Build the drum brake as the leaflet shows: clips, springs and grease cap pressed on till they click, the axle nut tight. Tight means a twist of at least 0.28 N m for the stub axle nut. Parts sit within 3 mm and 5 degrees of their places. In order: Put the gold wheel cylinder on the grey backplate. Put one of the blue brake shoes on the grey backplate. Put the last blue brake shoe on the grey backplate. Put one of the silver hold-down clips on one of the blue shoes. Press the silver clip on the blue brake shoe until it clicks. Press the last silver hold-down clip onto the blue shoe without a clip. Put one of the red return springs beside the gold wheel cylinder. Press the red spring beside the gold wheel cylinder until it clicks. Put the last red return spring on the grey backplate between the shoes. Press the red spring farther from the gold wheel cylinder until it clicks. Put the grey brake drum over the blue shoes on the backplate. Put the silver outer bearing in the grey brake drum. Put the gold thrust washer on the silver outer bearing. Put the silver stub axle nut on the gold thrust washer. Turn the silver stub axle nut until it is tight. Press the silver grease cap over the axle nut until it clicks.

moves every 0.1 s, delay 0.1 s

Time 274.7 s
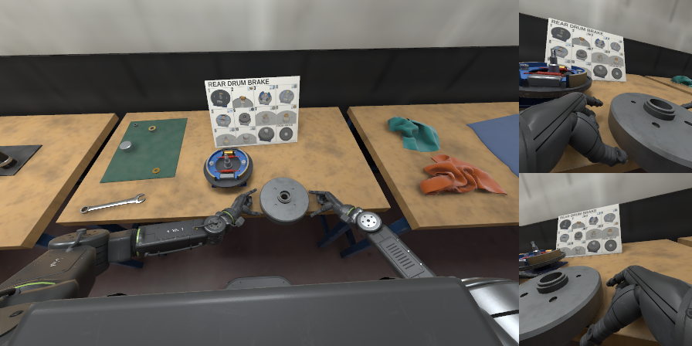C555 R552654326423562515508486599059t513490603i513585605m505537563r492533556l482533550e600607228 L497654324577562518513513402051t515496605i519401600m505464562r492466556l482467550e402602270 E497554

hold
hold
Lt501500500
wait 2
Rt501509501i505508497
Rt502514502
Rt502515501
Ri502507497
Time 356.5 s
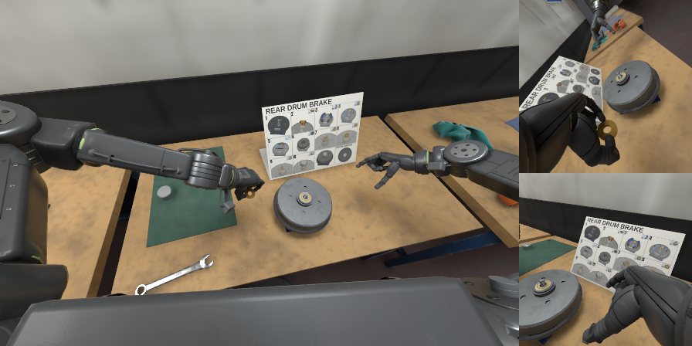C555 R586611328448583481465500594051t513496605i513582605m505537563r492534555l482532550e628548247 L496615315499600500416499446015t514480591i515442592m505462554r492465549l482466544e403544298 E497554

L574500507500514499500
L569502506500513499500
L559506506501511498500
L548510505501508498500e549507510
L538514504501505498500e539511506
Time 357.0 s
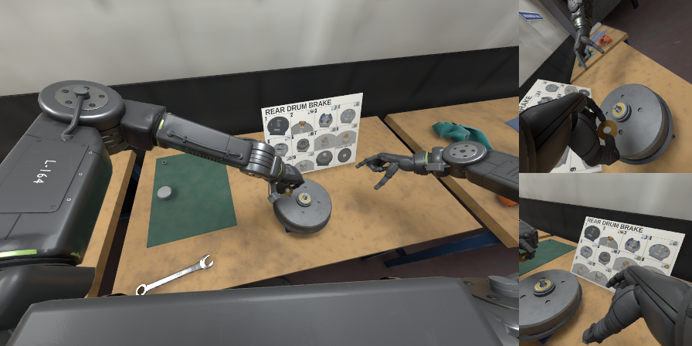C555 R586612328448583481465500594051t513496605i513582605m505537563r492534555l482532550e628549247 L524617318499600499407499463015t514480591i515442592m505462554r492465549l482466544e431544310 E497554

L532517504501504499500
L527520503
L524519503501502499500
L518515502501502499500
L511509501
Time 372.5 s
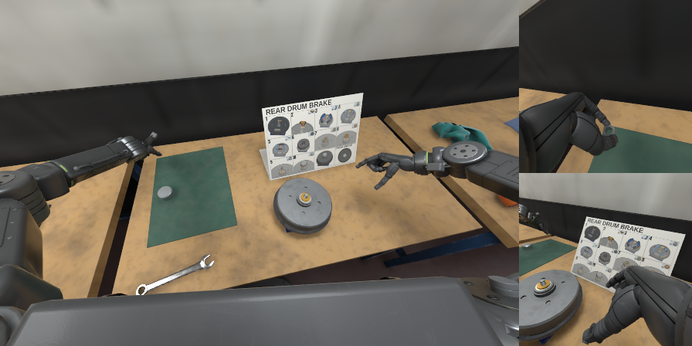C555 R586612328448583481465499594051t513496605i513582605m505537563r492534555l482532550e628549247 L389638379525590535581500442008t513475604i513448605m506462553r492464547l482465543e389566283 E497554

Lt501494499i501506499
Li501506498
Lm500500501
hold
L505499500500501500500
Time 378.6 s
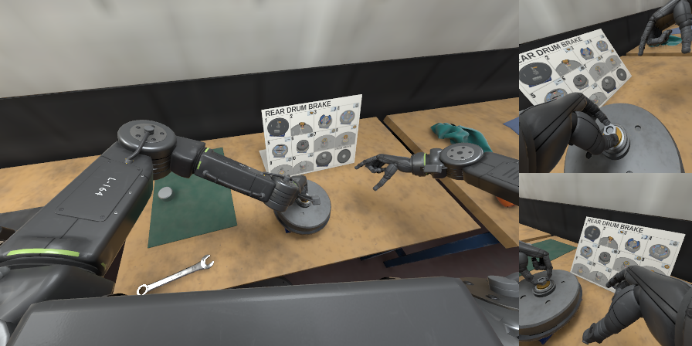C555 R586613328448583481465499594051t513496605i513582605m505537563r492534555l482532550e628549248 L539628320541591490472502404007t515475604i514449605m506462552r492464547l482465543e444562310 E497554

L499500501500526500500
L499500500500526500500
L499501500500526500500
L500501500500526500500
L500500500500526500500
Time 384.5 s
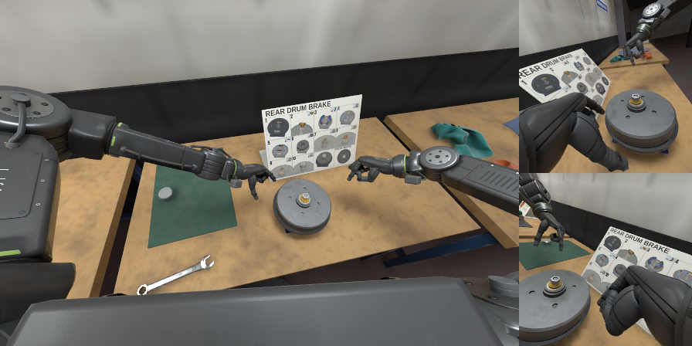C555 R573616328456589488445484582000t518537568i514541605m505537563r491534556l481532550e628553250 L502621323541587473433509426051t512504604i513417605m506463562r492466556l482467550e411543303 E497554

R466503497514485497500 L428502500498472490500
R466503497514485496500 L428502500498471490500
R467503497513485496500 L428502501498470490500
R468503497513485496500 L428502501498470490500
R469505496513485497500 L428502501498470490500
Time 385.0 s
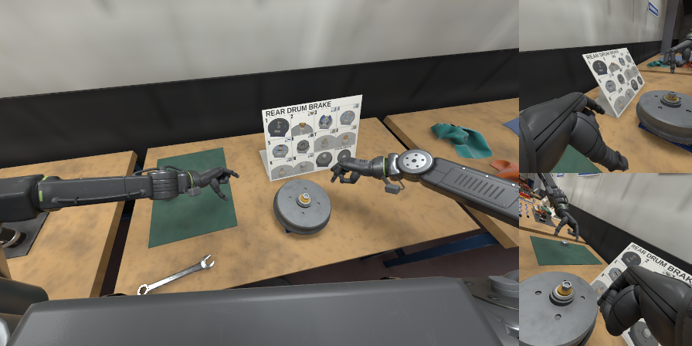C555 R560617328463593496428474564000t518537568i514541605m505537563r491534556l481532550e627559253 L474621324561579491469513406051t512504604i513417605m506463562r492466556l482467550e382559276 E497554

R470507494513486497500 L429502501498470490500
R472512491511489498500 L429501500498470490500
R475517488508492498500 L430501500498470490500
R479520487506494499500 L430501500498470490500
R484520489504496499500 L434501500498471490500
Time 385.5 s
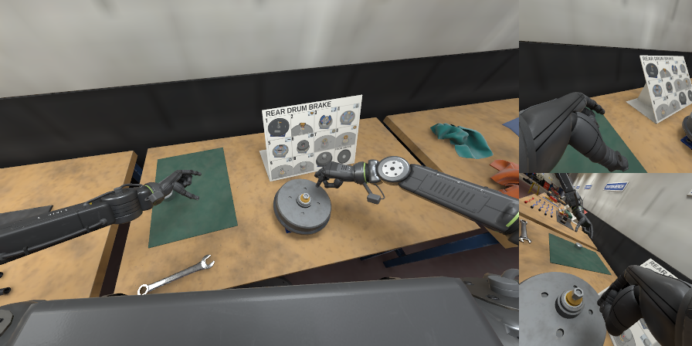C555 R548622325466594505418468547000t518537568i514541605m505537563r491534556l481532550e625566257 L446621326570570517512511401051t512504604i513417605m506463562r492466556l482467550e372563248 E497554

R490516492502497499500 L450501500499478492500
R495510495 L468500500500485495500
R499505498 L481501500500490497500
R500503499 L486501500500493498500
R500503499 L488501499500494498500
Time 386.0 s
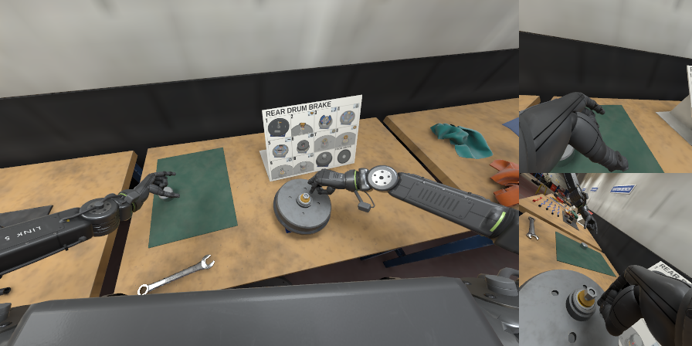C555 R545627323467594506416468543000t518537568i514541605m505537563r491534556l481532550e624570258 L429621327569564534538508408051t512504604i513417605m506463562r492466556l482467550e370558239 E497554

R500503499 L488501499500494498500
R500503498 L488501499500494498500
R500503498 L488501500500494498500
R500503499 L488501500499494498500
R500503499 L489502500499494498500e500499497
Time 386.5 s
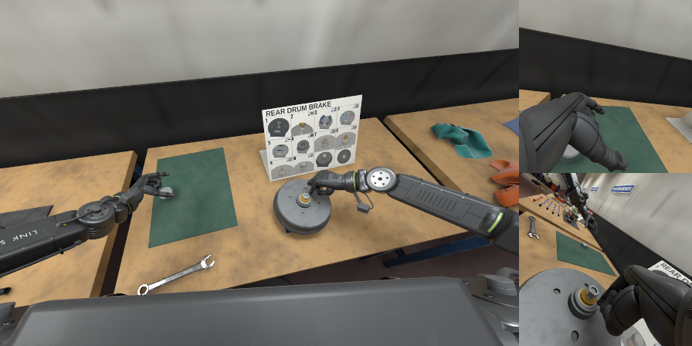C555 R545629323467594506416468543000t518537568i514541605m505537563r491534556l481532550e623571258 L424622328568562539546506411051t512504604i513417605m506463562r492466556l482467550e370557238 E497554

Re500503500 L489504500499495498500e501508492
L486506499500495498500e501513487
L482507498500494498500e502515485
L477509498500493498500e502515483
L474514498500493499500e504521482
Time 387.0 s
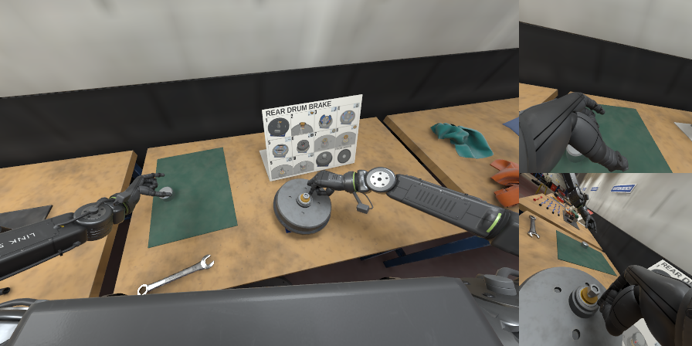C555 R545629323467594506416468543000t518537568i514541605m505537563r491534556l481532550e623571258 L419624328567561543552504415051t512504604i513417605m506463562r492466556l482467550e370558236 E497554

L474518499500494499500e506527481
L475521499500494498500e508531481
L476523499500494498500e510533482
L476524500500494498500e511533485
L477525500500494498500e512532487
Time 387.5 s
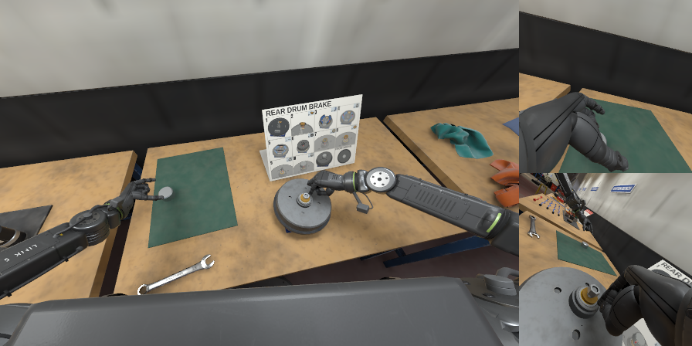C555 R545629323467594506416468543000t518537568i514541605m505537563r491534556l481532550e623571258 L409631329564559549559502419051t512504604i513417605m506463562r492466556l482467550e373569228 E497554

L477526500500494499500e513531489
L478525499499494499500e513528491
L480523499499495499500
R501500499 L483520499500496499500
L489513499500497499500
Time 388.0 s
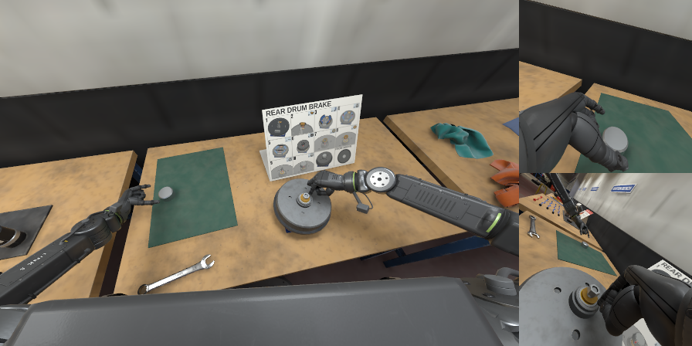C555 R545629323467594506416468543000t518537568i514541605m505537563r491534556l481532550e623571258 L399641329562558553565500424051t512504604i513417605m506463562r492466556l482467550e378581223 E497554

L494507499
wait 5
L501499499
hold
hold
hold
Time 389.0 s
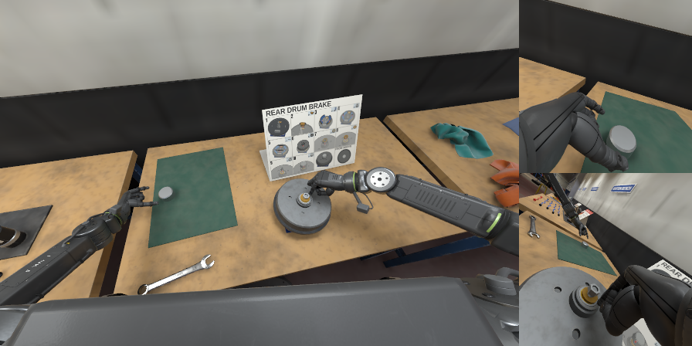C555 R545629323467594506416468543000t518537568i514541605m505537563r491534556l481532550e623571258 L397644329561558554566500425051t512504604i513417605m506463562r492466556l482467550e380585223 E497554

R498499499
R496499498
R497499493
R498500489
R498500486
R496500487
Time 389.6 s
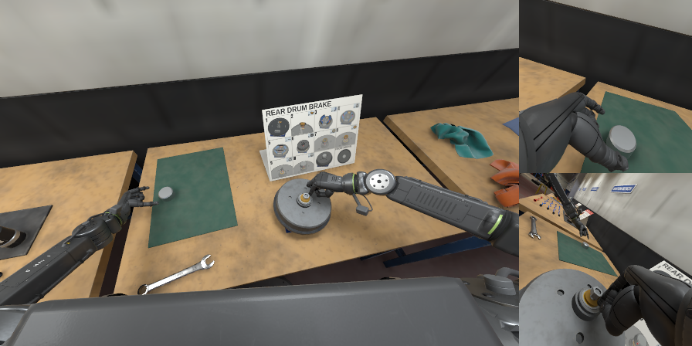C555 R544629321467594506416468543000t518537568i514541605m505537563r491534556l481532550e624571257 L397644329561558554566500425051t512504604i513417605m506463562r492466556l482467550e380585223 E497554

R493500487
R490499489 L500499499
R489499492
R488499496i499504501
R488500501
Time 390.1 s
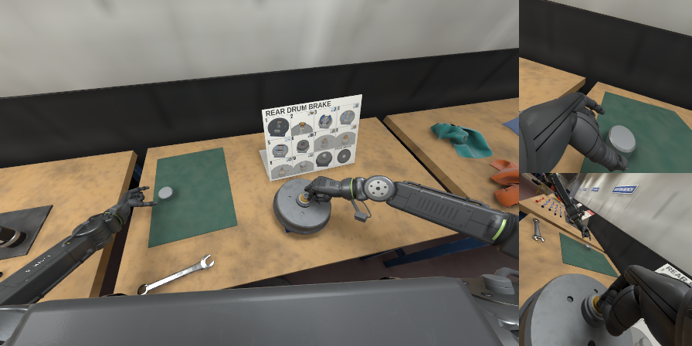C555 R541629317467594506416468543000t518537568i515536603m505537563r491534556l481532550e624570257 L397644330561558554566500425051t512504604i513417605m506463562r492466556l482467550e379585223 E497554

R489500504i499505502
R491500508i499505502
R494500511i499506502
R497500513i499507502
R502500514i499506502
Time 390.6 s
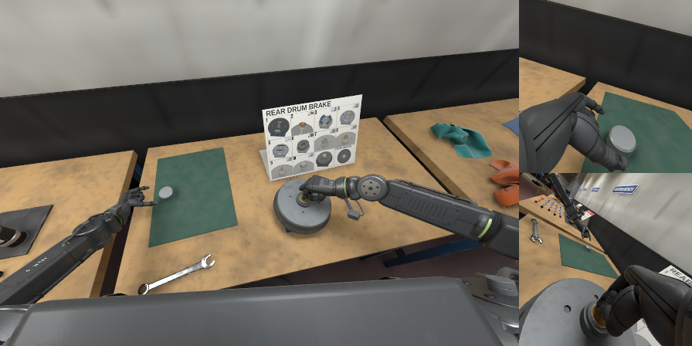C555 R538629319467594506416468543000t518537568i515538604m505537563r491534556l481532550e623573259 L397644330561558554566500425051t512504604i513417605m506463562r492466556l482467550e380585224 E497554

R506500513i499506502
R510500510i499504501
R511499505
R511499502i500497499
R511499498
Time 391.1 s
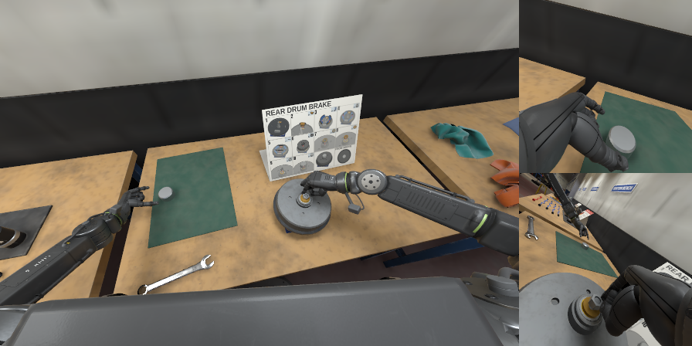C555 R540629323467594506416468543000t518537568i514545606m505537563r491534556l481532550e622574260 L397644329561558554566500425051t512504604i513417605m506463562r492466556l482467550e379584223 E497554

R510500495i501496499
R509500492i501495499
R507500489i501495498
R503500487i501495498
R499500486
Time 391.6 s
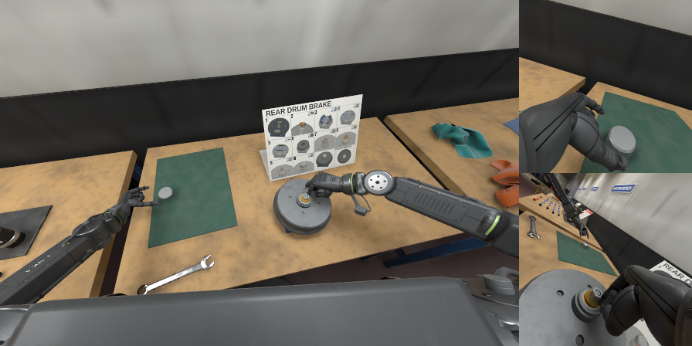C555 R543629321467594507416468543000t518537568i514541605m505537563r491534556l481532550e623572257 L397644329561558554566500425051t512504604i513417605m506463562r492466556l482467550e379584222 E497554

R495500486i500500501
R492500488i500501501
R489500493e500499503
R488500497i500501500
R489499501
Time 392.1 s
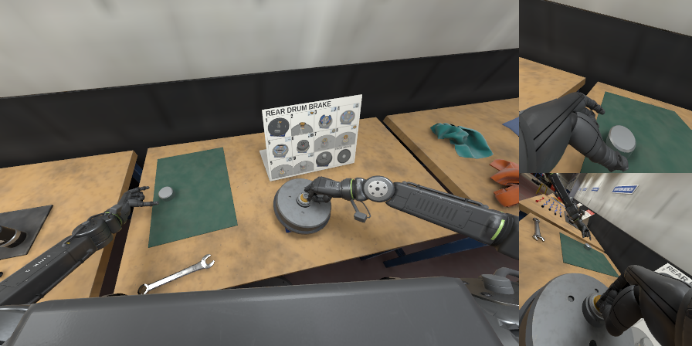C555 R541630318467594506416468543000t518537568i515536603m505537563r491534556l481532550e624570257 L397644330561558554566500425051t512504604i513417605m506463562r492466556l482467550e380585223 E497554

R490500503
R491500506i499506503
R493500510i498508504
R497500513
R501500515i498510504
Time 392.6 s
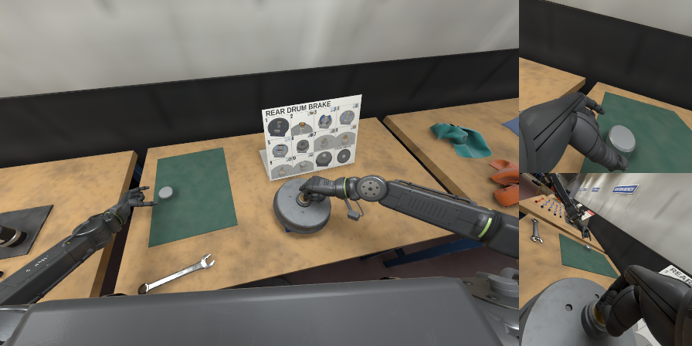C555 R537630319467594506416468543000t518537568i516534602m505537563r491534556l481532550e623572260 L397644330561557554566500425051t512504604i513417605m506463562r492466556l482467550e380585224 E497554

R506500515i498510503
R510500512i499505501
R512499506
R512499501
R511499497i500501500
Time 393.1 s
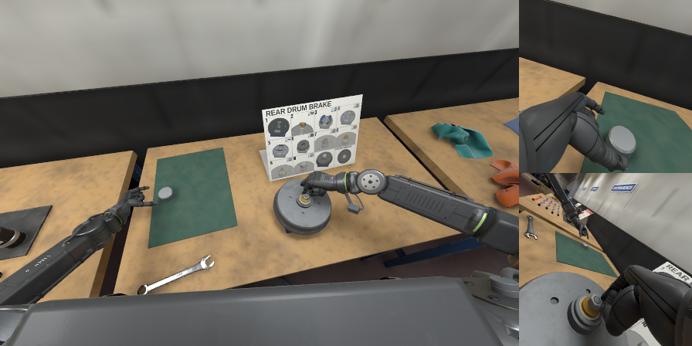C555 R540630323467594506416468543000t518537568i514543605m505537563r491534556l481532550e622574260 L397644329561558554566500425051t512504604i513417605m506463562r492466556l482467550e379585223 E497554

R510499495
R509500492i500498500
R507500489
R504500486i500496499
R499499485i501494498
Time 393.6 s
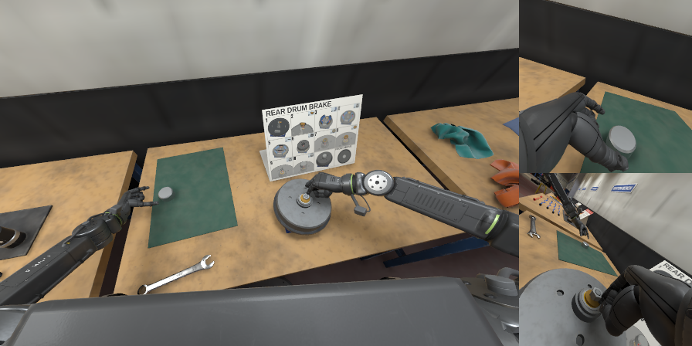C555 R543630321467594507416468543000t518537568i514545606m505537563r491534556l481532550e623571257 L397644329561558554566500425051t512504604i513417605m506463562r492466556l482467550e379585222 E497554

R494499485
R490499484i501492498
R487499487i500497499
R487499495
R488500502i500501500
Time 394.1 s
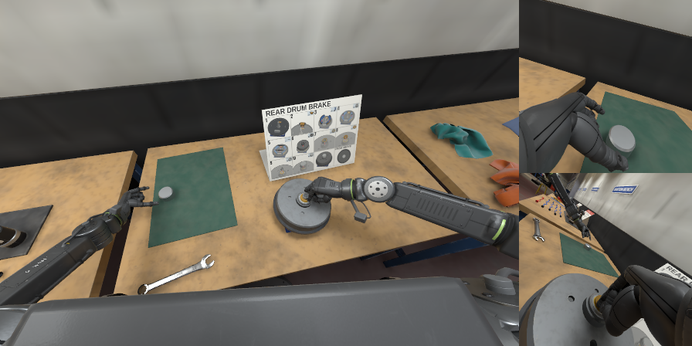C555 R541630317467594507416468543000t518537568i515537604m505537563r491534556l481532550e624570257 L397644330561557554566500425051t512504604i513417605m506463562r492466556l482467550e380585223 E497554

R490501505i500501500
R492500508i499506502
R494500510i499507503
R498500513i498507503
R502500514
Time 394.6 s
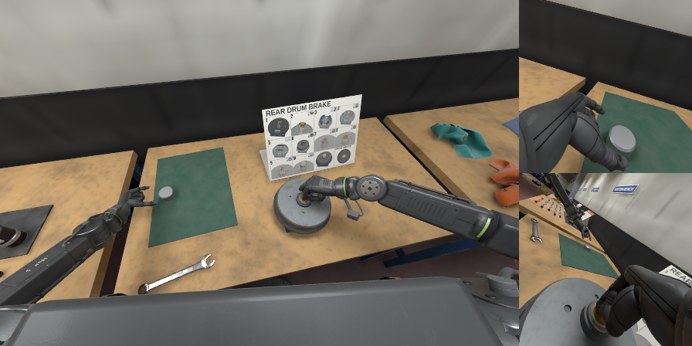C555 R537630319467594506416468543000t518537568i515537603m505537563r491534556l481532550e623573260 L397644330561557554566500425051t512504604i513417605m506463562r492466556l482467550e380585224 E497554

R506500513i499503501
R509500509
R511499505
R512499501i500499500
Ri500498499
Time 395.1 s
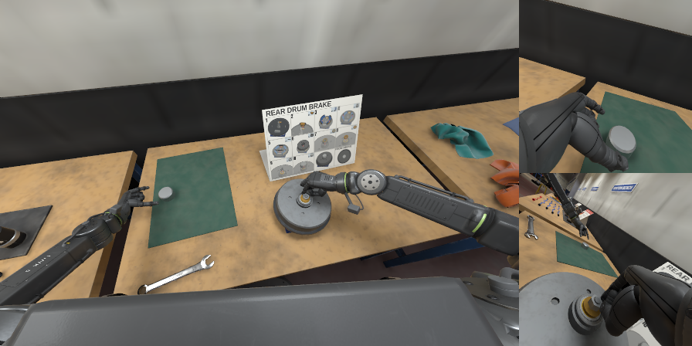C555 R540630323467594506416468543000t518537568i514543606m505537563r491534556l481532550e622574260 L397644329561558554566500425051t512504604i513417605m506463562r492466556l482467550e379585223 E497554

hold
R502500499i501496499
Ri501495499
hold
Ri500496499
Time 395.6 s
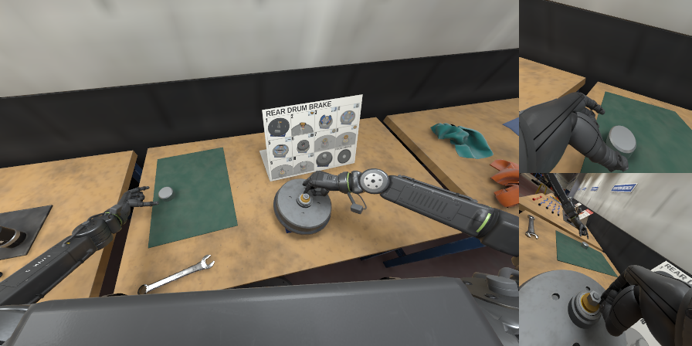C555 R541630323467594506416468543000t518537568i514544606m505537563r491534556l481532550e622573259 L397644329561558554566500425051t512504604i513417605m506463562r492466556l482467550e380585223 E497554

Ri500495498
Ri501494498
R504499497
R506499494i500496499
R507499491i501495498
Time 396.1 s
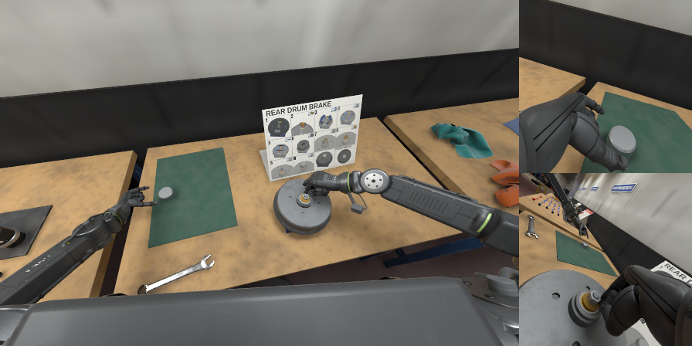C555 R542630323467594506416468543000t518537568i514543605m505537563r491534556l481532550e622573259 L397644329561558554566500425051t512504604i513417605m506463562r492466556l482467550e380585223 E497554

R506499489i501494498
R503500487i501494498
R499500486i501494498
R495499487i500497499
R492499490i499500500
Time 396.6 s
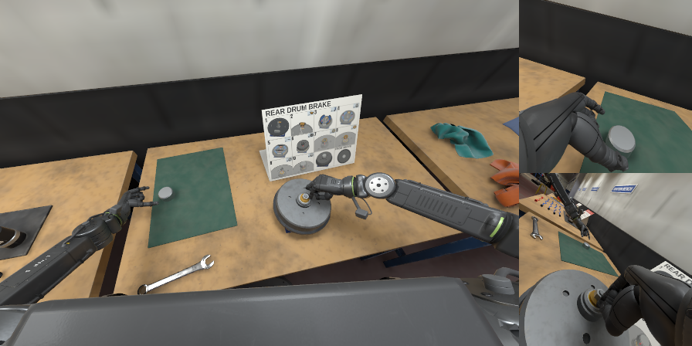C555 R543630319467594506416468543000t518537568i515536603m505537563r491534556l481532550e624570257 L397644329561558554566500425051t512504604i513417605m506463562r492466556l482467550e379585223 E497554

R491499493i500501501
R490500497i500502501
R489500500i500502501
R489499503
R490499507i499505502
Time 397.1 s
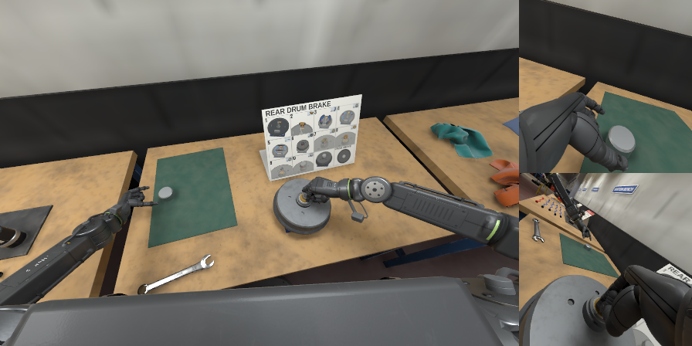C555 R539630318467594506416468543000t518537568i516534602m505537563r491534556l481532550e623571257 L397644330561558554566500425051t512504604i513417605m506463562r492466556l482467550e379585223 E497554

R493499510i499506502
R497499513i498507503
R502500514i498506502
R506500514i498506502
R510500510i499505501
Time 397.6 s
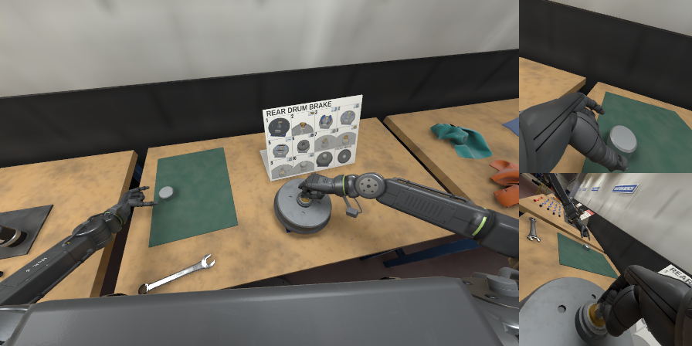C555 R538630321467594506416468543000t518537568i514542605m505537563r491534556l481532550e622574260 L398644330561558554566500425051t512504604i513417605m506463562r492466556l482467550e380585223 E497554

R511499505i499502500
R512499501i500499500
R511499498i500499500
R510499495i500497499
R509500492
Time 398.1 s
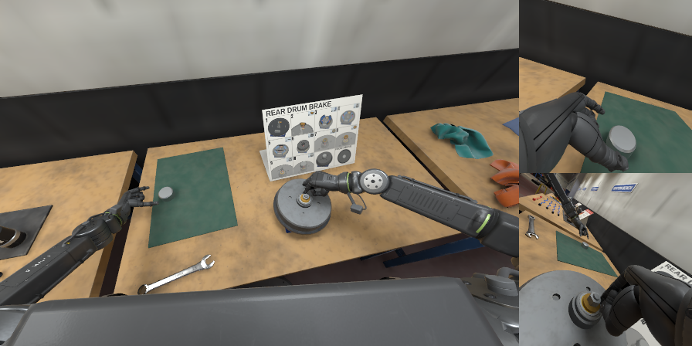C555 R542630323467594506416468543000t518537568i514546606m505537563r491534556l481532550e622574259 L397644329561558554566500425051t512504604i513417605m506463562r492466556l482467550e380585223 E497554

R507500489i501496499
R504500487i501495499
R499499485
R494499485i501494498
R489499484i501493498
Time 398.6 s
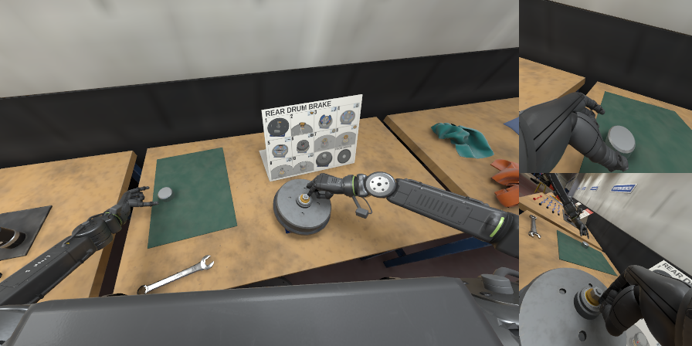C555 R544630320467594507416468544000t518537568i514544606m505537563r491534556l481532550e623570255 L397644329561558554566500425051t512504604i513417605m506463562r492466556l482467550e379584222 E497554

R486499487i501495498
R487499495i500497499
R489500502i500501500e497505507
R490501505i500503501e496505509
R492500507i499504501
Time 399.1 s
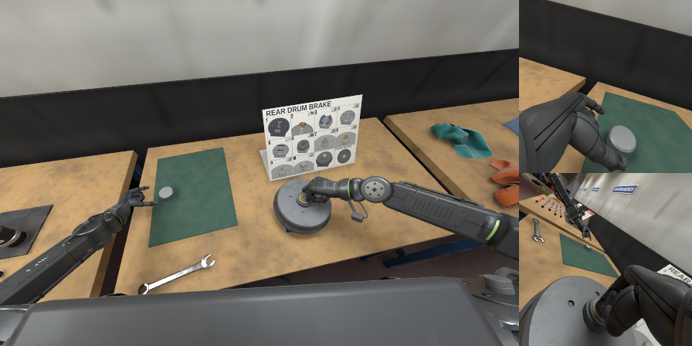C555 R539630318467594506416468543000t518536568i516534602m505537563r491534556l481532550e624571257 L397644330561558554566500425051t512504604i513417605m506463562r492466556l482467550e380585223 E497554

R494500510
R497499513i499505502
R502499514
R507499514i499505502
R510500511i499504501
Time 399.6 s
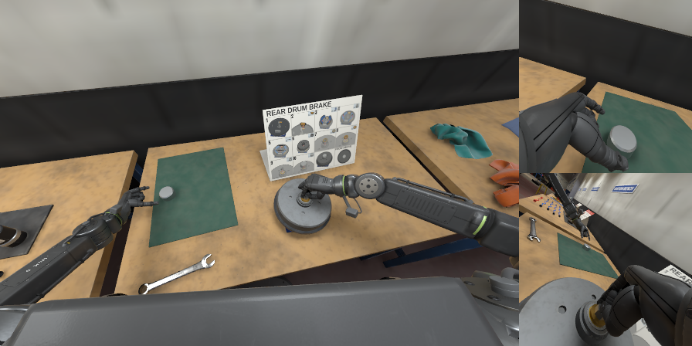C555 R538630321467594506416468543000t518537568i514541605m505537563r491534556l481532550e623574261 L398644330561557554566500425051t512504604i513417605m506463562r492466556l482467550e380585224 E497554

R512500506i499501500
R512500501
R511499497i500501500
R510499495
R509499492i500499500
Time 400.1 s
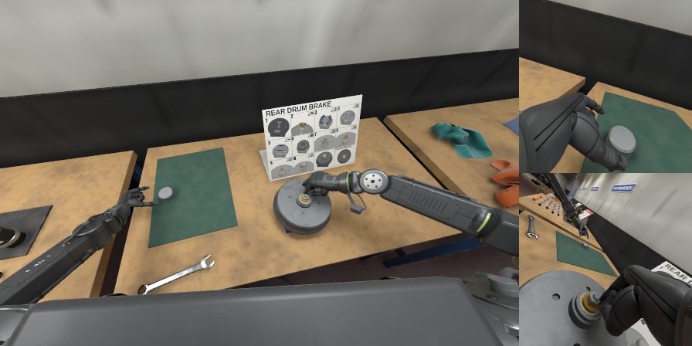C555 R541630323467594506416468543000t518537568i514544606m505537563r491534556l481532550e622573259 L397644329561558554566500425051t512504604i513417605m506463562r492466556l482467550e380585223 E497554

R507500489
R504500487i500497499
R499499486
R494499485i501494498
R490499484i501492497
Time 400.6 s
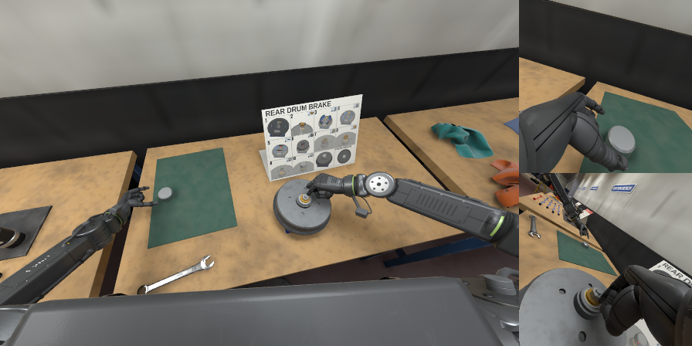C555 R544630320467594507416468544000t518537568i513547606m505537563r491534556l481532550e623570256 L397644329561558554566500425051t512504604i513417605m506463562r492466556l482467550e379585222 E497554

R486499484i502490497
R483500484i502488496
R480500486i502490497
R479500487i502489496
R479500489
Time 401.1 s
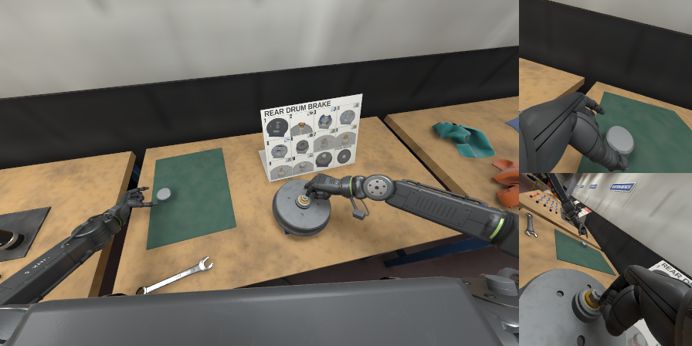C555 R541630319468594509417467545000t518537568i514542605m505537563r491534556l481532550e622570254 L396644328561558554566500425051t512504604i513417605m506463562r492466556l482467550e378584220 E497554

R496497495501500500500
Ri501496499
R500497493
Ri501494498
Ri502491497
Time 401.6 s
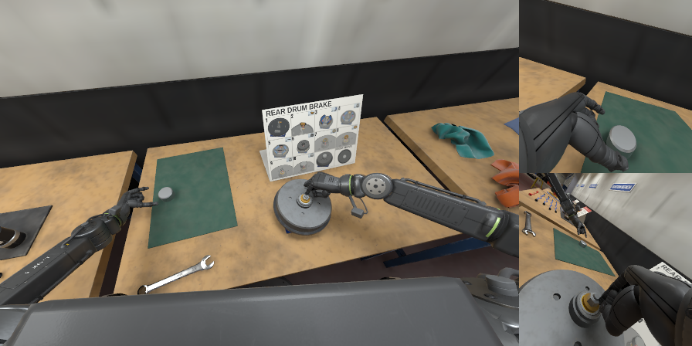C555 R542629322468594510417467545000t518537568i514543605m505537563r491534556l481532550e623571257 L397644329561558554566500425051t512504604i513417605m506463562r492466556l482467550e380585221 E497554

R497499494499499500500
R497499495i502491497
hold
R497499494i501493497
hold
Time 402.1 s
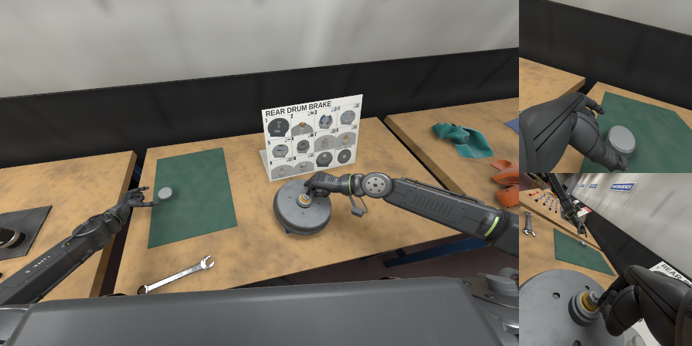C555 R542629322468594510417467545000t518537568i515539604m505537563r491534556l481532550e623571257 L397644329561558554566500425051t512504604i513417605m506463562r492466556l482467550e379585221 E497554

R498498494
R498492497499498499500
R498487499498495498500
R497487499496489496500
R497490499495484494500i500499500
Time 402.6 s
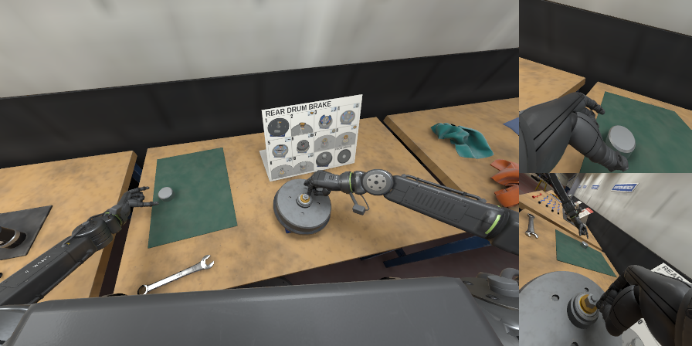C555 R541627322469595507415469542000t518537568i516534602m505537563r491534556l481532550e623571258 L397644329561558554566500425051t512504604i513417605m506463562r492466556l482467550e379585222 E497554

R497494500494480492500i499503501
R497495500493478491500
R496495498493477490500i500501501
R496495497493477490500
R495495496493478490500i500501501
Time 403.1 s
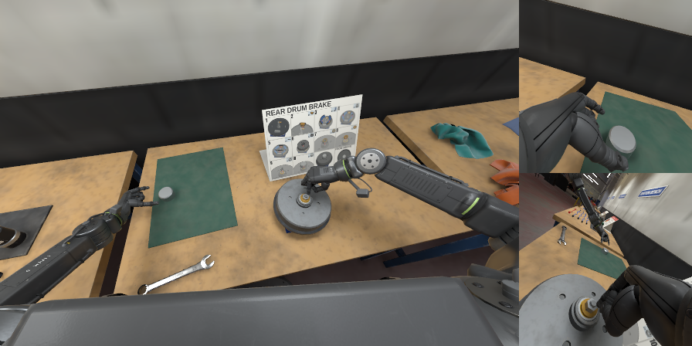C555 R541625322480598491403482518000t518537568i515537604m505537563r491534556l481532550e619575266 L397644329561558554566500425051t512504604i513417605m506463562r492466556l482467550e380585223 E497554

R496495497493478491500i499503501
R496496497493478491500e480503532
R496496497493478491500e480496534
R496496497493479491500e481491533
R496496497494481492500e483490529
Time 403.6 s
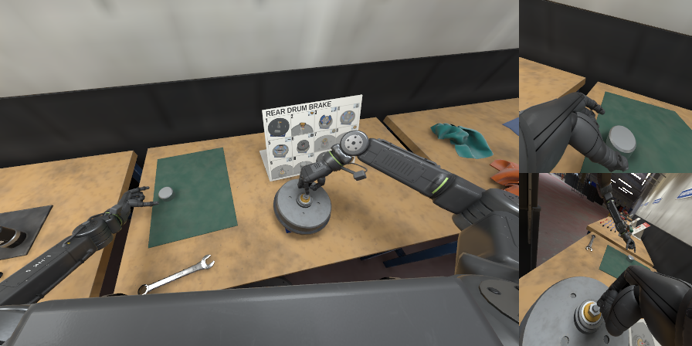C555 R539623320498598478401495489000t518537568i515539604m505537563r491534556l481532550e612577278 L397644329561558554566500425051t512504604i513417605m506463562r492466556l482467550e380585223 E497554

R498497498496487494500e488492520
R499498498
hold
hold
hold
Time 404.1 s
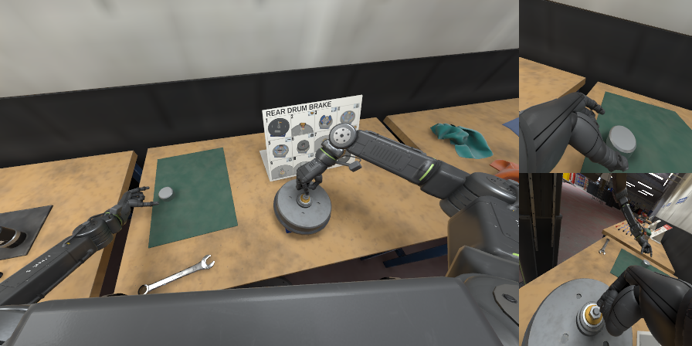C555 R539623319507596474403501475000t518537568i515539604m505537563r491534556l481532550e608575286 L397644329561558554566500425051t512504604i513417605m506463562r492466556l482467550e380585223 E497554

hold
hold
hold
R501499500
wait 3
Ri500502501
Rt500500508i499510503
Rt498493525i497526504
R501500499t496472535i498539501
Rt496458527i500538497l501500500
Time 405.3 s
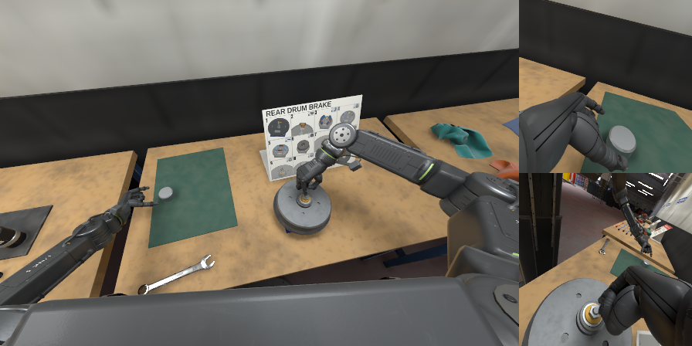C555 R539623320507596474403501475000t517537578i513551607m505537563r491534556l481532550e608574286 L397644329561558554566500425051t512504604i513417605m506463562r492466556l482467550e380585223 E497554

Rt497463511
Rt499476499
Ri500504499
hold
hold
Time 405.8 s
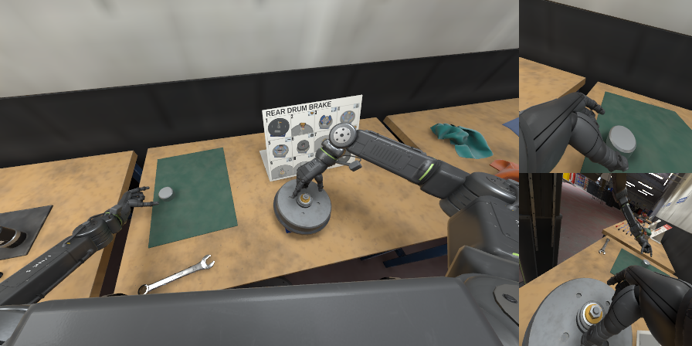C555 R539623320507596474403501475059t513491604i513588604m505537563r491534556l482532550e608574286 L397644329561558554566500425051t512504604i513417605m506463562r492466556l482467550e380585223 E497554

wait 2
R500503499t500508502i500497501
R500507499t500514501i500491501e499499502
R500510499t500516501i500488501e499498502
R501511499t499512500i499490500e500497502
R501511499t499505500e499498502
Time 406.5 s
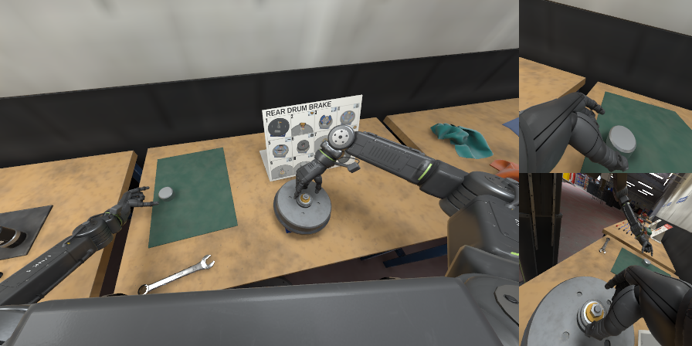C555 R539625320508596474403501475040t513504605i513576607m505537563r491534556l482532550e608574286 L397644329561558554566500425051t512504604i513417605m506463562r492466556l482467550e380585223 E497554

R501511499t500505500i500493499e499498502
R501510499t500507500i500498500m500500499e498499503
R500510499t501519497i501487499m500500498r500500498l501501498e499497503
R500507499t500501500i500498500m500499500r501500500l501500500
Rt501508499i501488498m500499500r500500499l500500499
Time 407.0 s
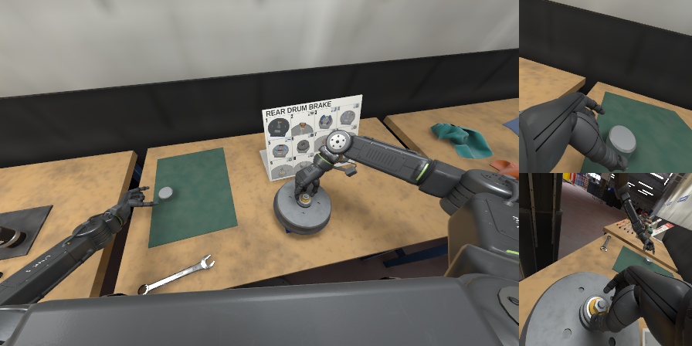C555 R539629320507596474403501475019t513519604i513565605m505537561r491534555l482533549e607573287 L397644329561558554566500425051t512504604i513417605m506463562r492466556l482467550e380585223 E497554

R501501499t500492501i500503500m500500501r500500501l500500501
hold
hold
hold
R501500499500505500500
